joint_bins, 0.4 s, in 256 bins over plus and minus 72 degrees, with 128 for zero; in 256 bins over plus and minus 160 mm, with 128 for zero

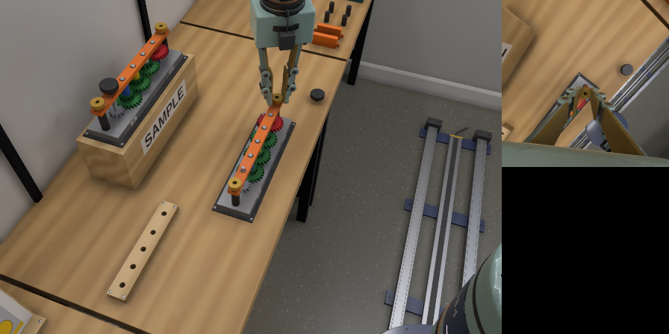R joints 31 39 115 0 26 28, 616 -360 111, 0 0 -100, -86 -51 0, 26. Torso joints 155. Camera 379 448 878, 22 -58 -78, -94 -35 0

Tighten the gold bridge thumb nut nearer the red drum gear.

128 128 128 128 128 192 0 128
